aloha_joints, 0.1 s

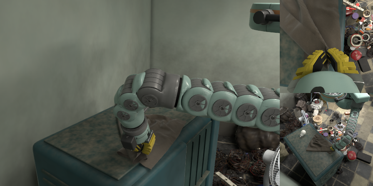R joints 33 32 2 1 -27 -35 -79, 568 -371 34, -36 -27 -89, -60 80 0, 2. Torso joints 573. Camera 867 180 427, -44 -83 -34, -88 47 0
[0.576, 0.562, 0.033, 0.010, -0.472, -0.612, -1.386, 0.02, 0.573]

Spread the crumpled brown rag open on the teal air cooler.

[0.540, 0.541, 0.039, 0.047, -0.542, -0.630, -1.491, 0.06, 0.582]
